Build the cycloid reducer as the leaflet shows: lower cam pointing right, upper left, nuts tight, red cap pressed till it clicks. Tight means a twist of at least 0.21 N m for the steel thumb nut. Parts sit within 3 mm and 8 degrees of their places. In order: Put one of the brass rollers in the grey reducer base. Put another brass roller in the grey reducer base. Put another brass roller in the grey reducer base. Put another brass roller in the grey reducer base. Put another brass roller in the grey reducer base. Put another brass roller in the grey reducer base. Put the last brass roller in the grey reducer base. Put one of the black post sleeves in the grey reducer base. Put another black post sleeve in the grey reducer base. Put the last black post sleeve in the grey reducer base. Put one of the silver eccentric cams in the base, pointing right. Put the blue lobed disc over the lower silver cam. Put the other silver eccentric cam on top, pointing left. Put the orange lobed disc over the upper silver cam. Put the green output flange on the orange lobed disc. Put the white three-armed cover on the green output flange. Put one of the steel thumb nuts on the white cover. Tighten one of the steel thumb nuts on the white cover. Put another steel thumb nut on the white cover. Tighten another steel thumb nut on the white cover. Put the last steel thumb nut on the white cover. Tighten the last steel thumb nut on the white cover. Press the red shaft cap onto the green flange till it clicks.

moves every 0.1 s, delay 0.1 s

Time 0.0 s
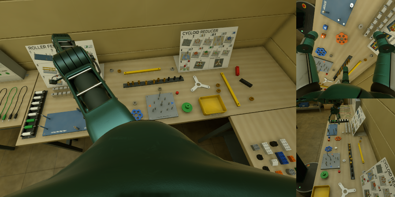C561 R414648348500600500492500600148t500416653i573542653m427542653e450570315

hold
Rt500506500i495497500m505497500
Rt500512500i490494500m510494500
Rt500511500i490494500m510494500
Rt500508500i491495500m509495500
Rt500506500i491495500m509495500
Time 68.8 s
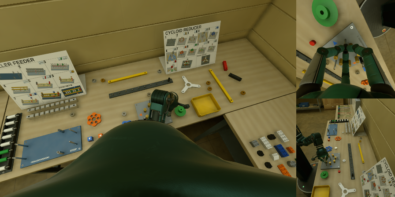C561 R528674325500600500423500437008t500488651i510506651m488507652e502645256

R500502500i482491489
R500509500i482491489
R500516500i482491489
R500521500i482491489
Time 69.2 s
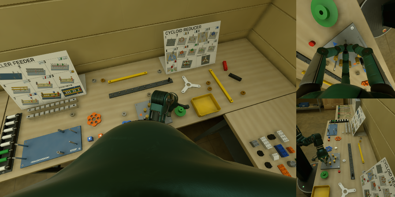C561 R528677325500600500423500437008t500488651i510506651m488507652e502645255

R500522499t500510494i486494492m515491490
R500519499t500503498i495498497m505497497
R500515500t500499500i501500500m499500500
R500509500t500499500
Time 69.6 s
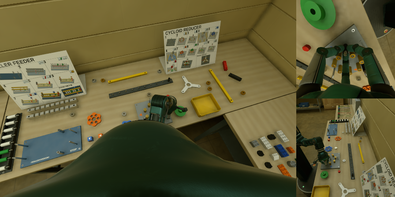C561 R528685325500600500423500437010t500487651i511506652m488507652e502646252

Rt500498500i501501500m499501500
Rt500498500i502501500m498501500
Rt500497500i503501500m498501500
R500498500t500498500m498501500
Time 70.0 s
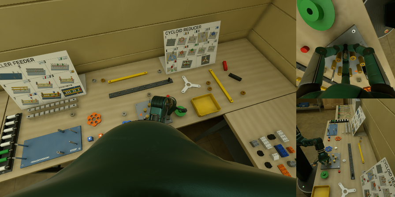C561 R528686325500600500423500437015t500484651i513508652m486508652e501646251

R500487500t500498500i502501500m498501500
R500475501t500498501i502501500
R502464506
R505460514
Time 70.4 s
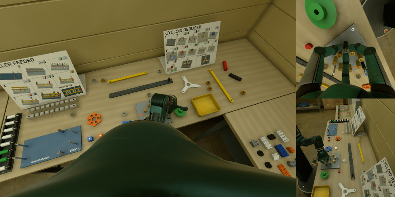C561 R528679325500600500423500437020t500482652i515509652m484509652e502646253

R512469532
R518484547499501500500t500497500i503502501m497501500
R521499553
R519509548
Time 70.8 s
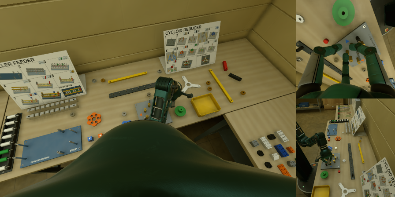C561 R534669340500600500422500437024t500480652i517510652m482510652e506642270

R512516532
R506518516
R502513505
hold
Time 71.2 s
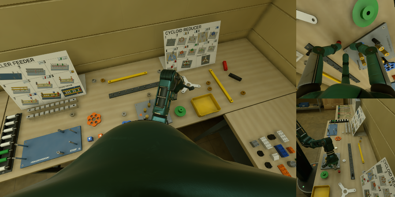C561 R538675352500600499422499437027t500478652i519511653m481511652e509638280

hold
hold
B501500500
B509500500
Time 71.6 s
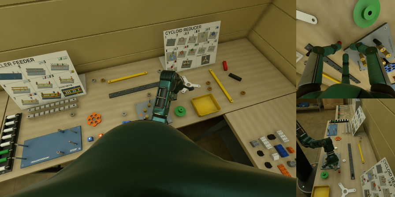C561 R538676352500600500422500437027t500478652i519511653m481511652e509638280

B524500500
R499501502500500500500 B540500497
B550499493
B552499494
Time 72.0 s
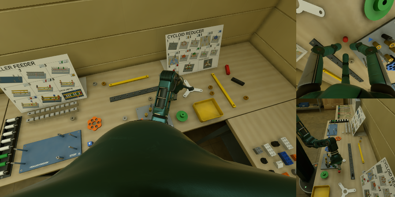C561 R538675353500600501422500437027t500478652i519511653m481511652e509638279

B547499496
B535499497
B518499497
hold
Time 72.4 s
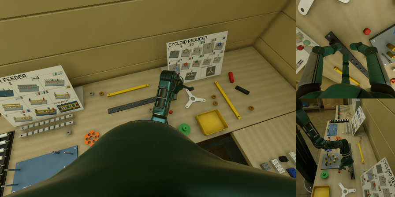C562 R538676351500600499422500437027t500478652i519511653m481511652e509638277

hold
hold
hold
hold
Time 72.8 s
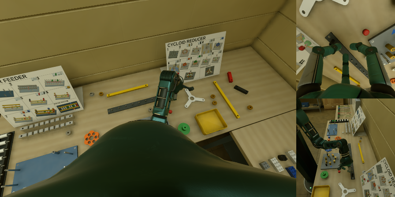C561 R538675352500600500422500437027t500478652i519511653m481511652e509638281

hold
hold
hold
hold
